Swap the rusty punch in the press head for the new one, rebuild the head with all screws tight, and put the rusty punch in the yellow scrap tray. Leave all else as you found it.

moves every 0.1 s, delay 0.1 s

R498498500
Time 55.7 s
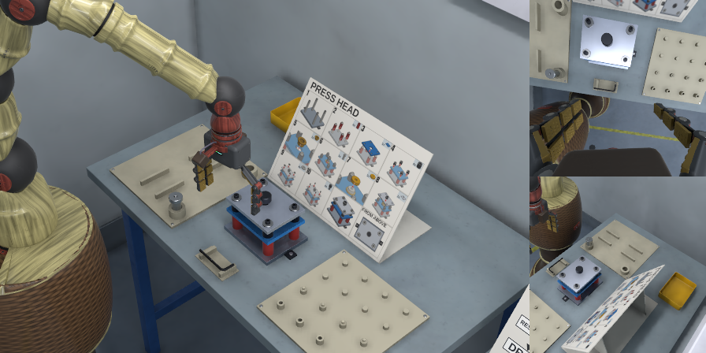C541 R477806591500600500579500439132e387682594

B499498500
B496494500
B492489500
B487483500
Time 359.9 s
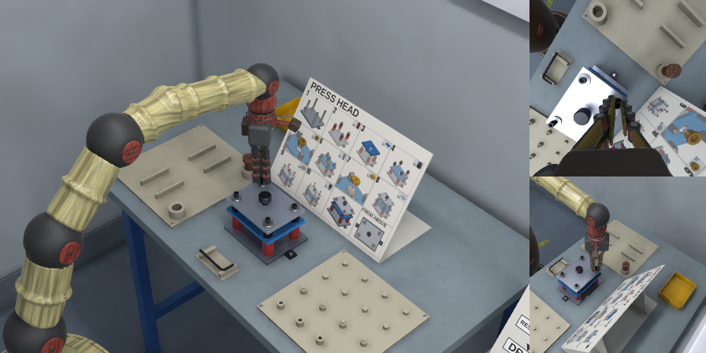C541 R493832644500600500526500596010e422746567

R500499498500558500500
R499499498500558500500
R499499498500558500500
R499499498500558500500
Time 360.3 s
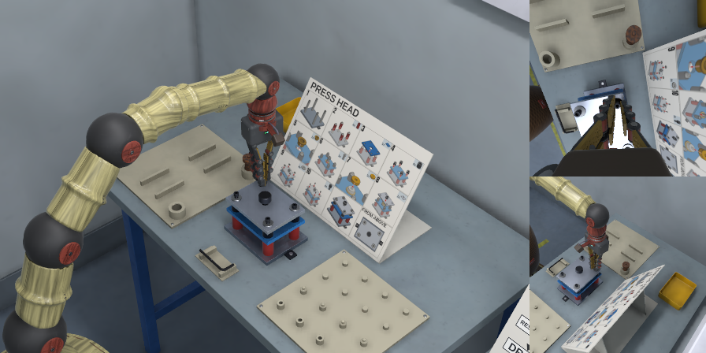C541 R493832643500600501591500542010e422746567

R499499498499558500500
R499499498500558500500
R499499498500558500500
R499499498500558500500
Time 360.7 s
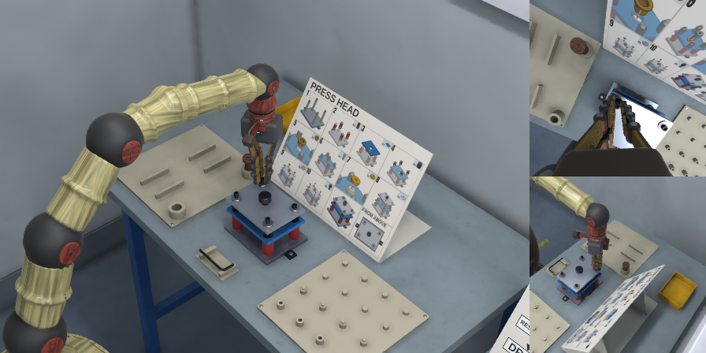C541 R494832643501600500591500457010e422746567

R499499498500558500500
R498499498500558500500
R498499499500558500500
R499499499500557500500
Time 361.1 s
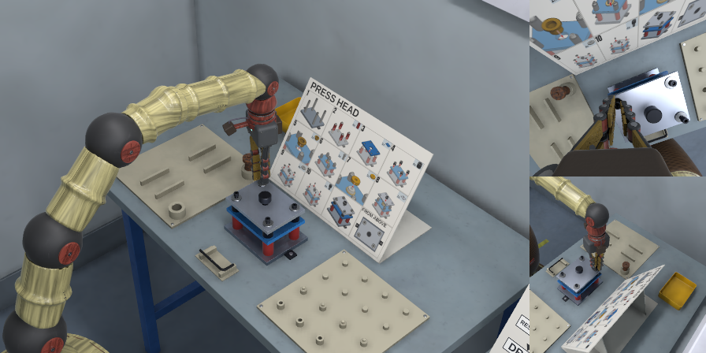C541 R493832643501600500526500403010e422746566

R499499499500557500500
R499499499500558500500
R499499499500558500500
R499499499500558500500
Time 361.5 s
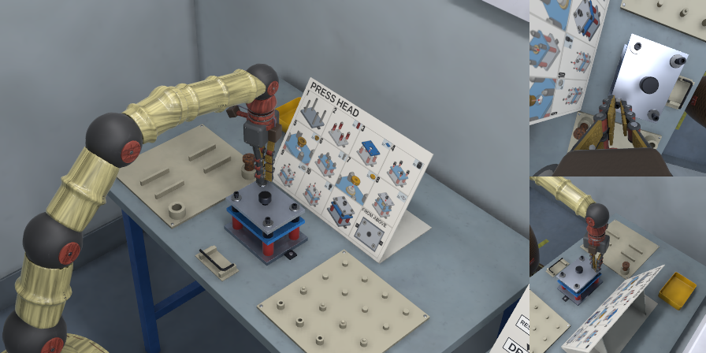C541 R493832643500600500443500418010e422746567

R499499499500558500500
R499499499500558500500
R499499499500558499500
R499499499500554499511
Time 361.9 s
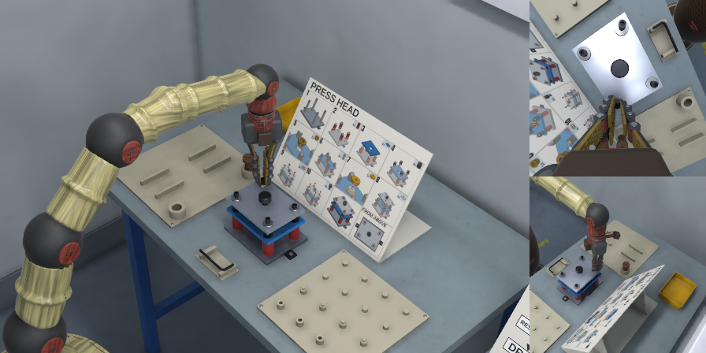C541 R493832643500600500400500491010e422746567

R499499499500535500500
R500498499500514500500
R500499499500503500500
hold
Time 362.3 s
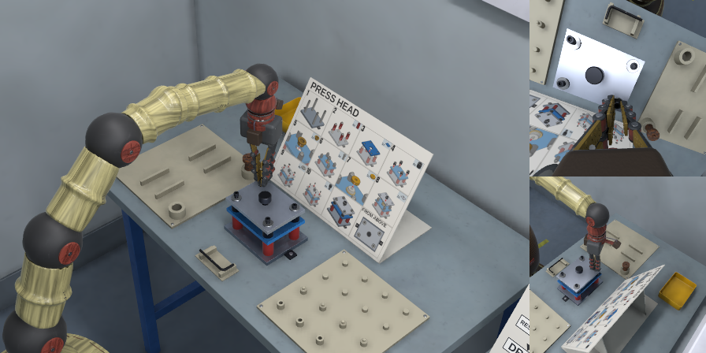C541 R493832643500600500410500543015e422746567

R499498499
hold
hold
hold
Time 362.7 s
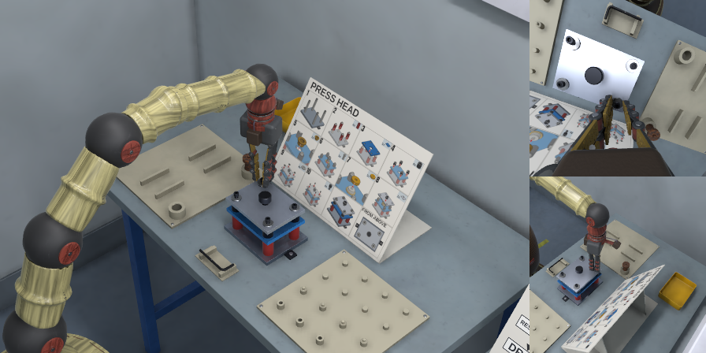C541 R493832643500600500410500543021e422746567

R500499499500476500500
R500499498500452500500
R500498498500443500500
R500498498500442500500
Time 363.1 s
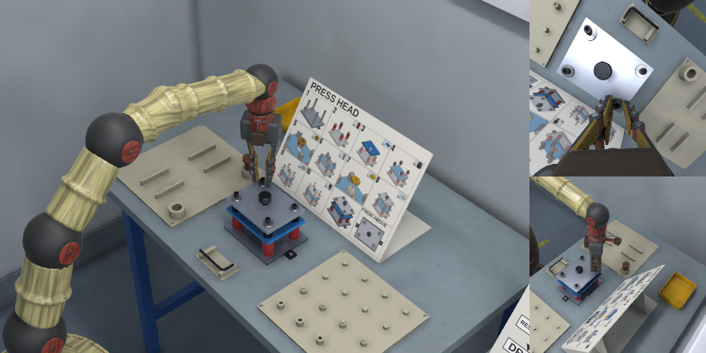C541 R493832643500600500400500510021e422746567

R500498499500441500500
R500499499500441501500
R500498499500442501500
R500498498500442500500
